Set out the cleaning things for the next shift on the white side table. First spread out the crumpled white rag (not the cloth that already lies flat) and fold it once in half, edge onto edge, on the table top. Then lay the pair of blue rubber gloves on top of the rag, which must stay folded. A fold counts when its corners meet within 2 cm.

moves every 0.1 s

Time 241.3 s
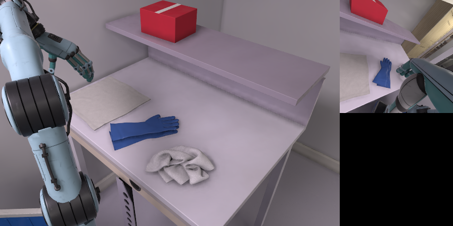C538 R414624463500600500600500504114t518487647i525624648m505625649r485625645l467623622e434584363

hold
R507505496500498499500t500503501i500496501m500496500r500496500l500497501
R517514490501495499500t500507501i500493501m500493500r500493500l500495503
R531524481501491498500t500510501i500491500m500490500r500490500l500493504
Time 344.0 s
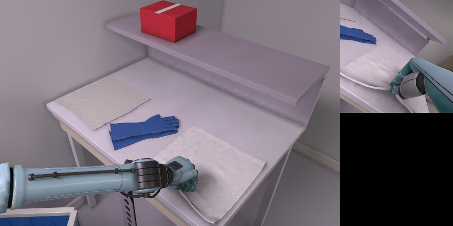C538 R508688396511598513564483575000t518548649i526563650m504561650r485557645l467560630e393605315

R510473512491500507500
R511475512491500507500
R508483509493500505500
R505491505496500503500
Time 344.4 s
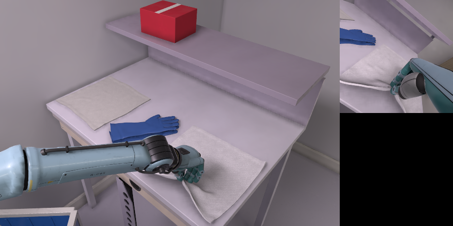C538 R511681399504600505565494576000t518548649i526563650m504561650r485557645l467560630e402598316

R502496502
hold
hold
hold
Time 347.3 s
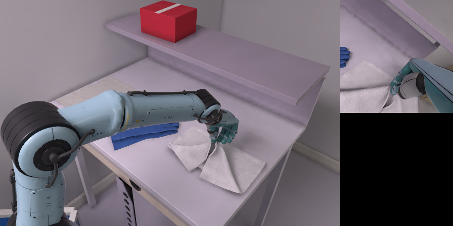C538 R543674436503600504565495576000t518548649i526563650m504561650r485557645l467560630e445586341

R519535522
R517529520
R516525518
R514523517
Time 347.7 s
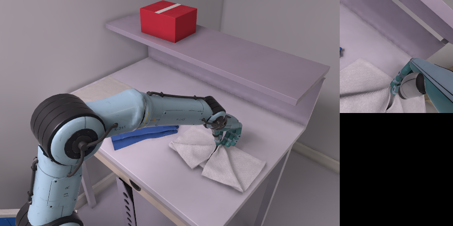C538 R549684442503600504565495576000t518548649i526563650m504561650r485557645l467560630e454588349

R513521515
R509514511
R505508506
hold
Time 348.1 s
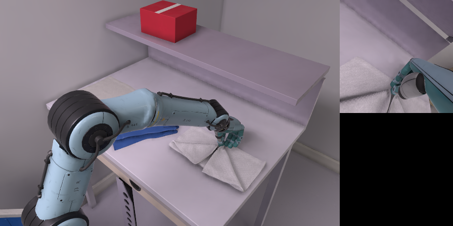C538 R552689446503600504565495576000t518548649i526563650m504561650r485557645l467560630e459589353

hold
hold
R502495502
R504492504
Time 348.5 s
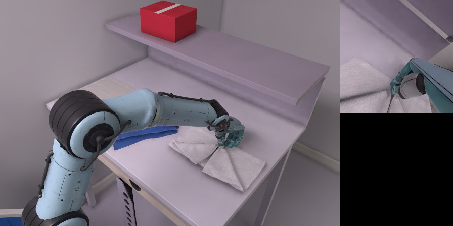C538 R553689447504600504565494576000t518548649i526563650m504561650r485557645l467560630e459589354

R505495506
R505501507
R504504505
hold
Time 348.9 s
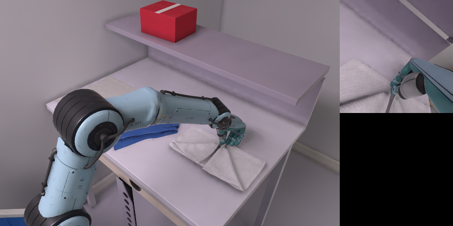C538 R554689449503600504565495576000t518548649i526563650m504561650r485557645l467560630e460589355

hold
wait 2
Rt501514495i498492497m500499498r500503500l500502501
Rt500498499i499506500m500511500r500509500l498511502
R500499500t500480499i499519500m500524500r499531502l499526501
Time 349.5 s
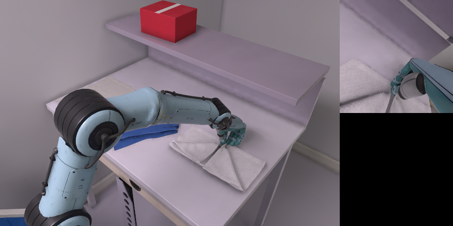C538 R554689449504600504565494576000t518549649i525565650m504563649r485561645l466564631e461589355

Rt500472500i500521500m501520500r500533501l500524500
Rt500476500i500518499m501516500r500521499l502518498
R500500500t500489500i500510499m500509500r501506498l502509498
Rl501505499
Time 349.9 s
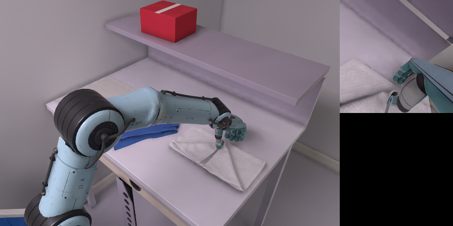C538 R554689449504600504565494576047t518522648i525587650m505587649r485591645l467590630e461589355

Rl500503500
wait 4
R500499500
hold
R498492497500501500500
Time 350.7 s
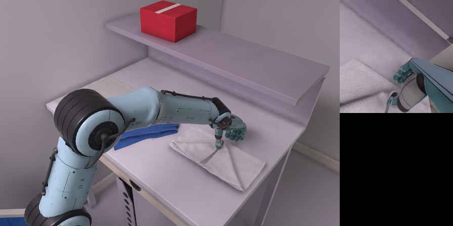C538 R554689449504600504565494576050t518522648i525589649m505590649r485591645l467593630e461589355

R493480493500502501500
R484471485499507501500
R472470475499513502500
R463475467498518502500
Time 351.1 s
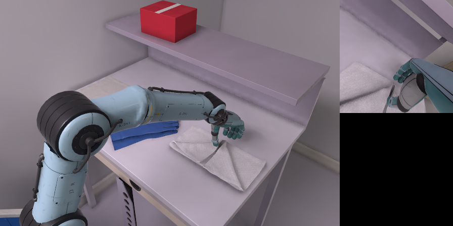C538 R549681444502600504571496570050t518522648i525589649m505590649r485591645l467593630e455587351

R458480462497522503500
R456485461497524503500
R456490461497525503500
R456495460497526503500
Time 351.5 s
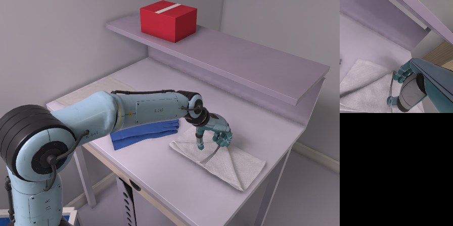C538 R535677432500600501587500550050t518522648i525589649m505590649r485591645l467593630e441586338

R456500460497526503500
R457505460497525504500
R457509461498524504500
R463514466498520503500
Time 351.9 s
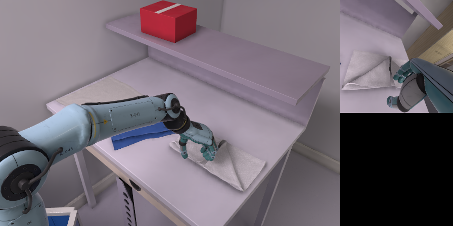C538 R521678419496600500597504525050t518522648i525589649m505590649r485591645l467593630e433588326

R472520474498514502500
R482521483
hold
R496508496
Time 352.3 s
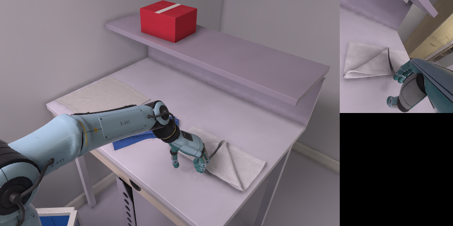C538 R515684414495600499599505516050t518522648i525589649m505590649r485591645l467593630e430590320

hold
hold
hold
hold
R502506502500501500500
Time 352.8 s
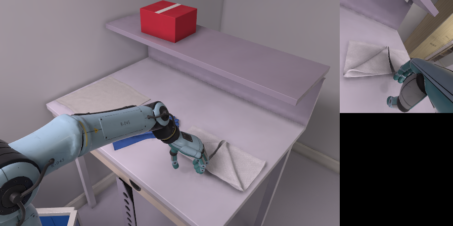C538 R515684414495600499599505516050t518522648i525589649m505590649r485591645l467593630e430590321

R505511503
R512514504500502500500
R518512505
R524508505
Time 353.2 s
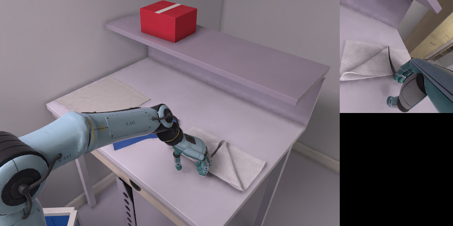C538 R519688415494600499599506514050t518522648i525589649m505590649r485591645l467593630e433590324

R528504505
R531501505
R533500504
R537500505
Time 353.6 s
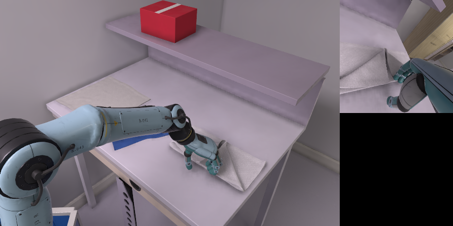C538 R528689417494600499599506514050t518522648i525589649m505590649r485591645l467593630e436588331

R541501506
R545501507
R546501507
R547501507
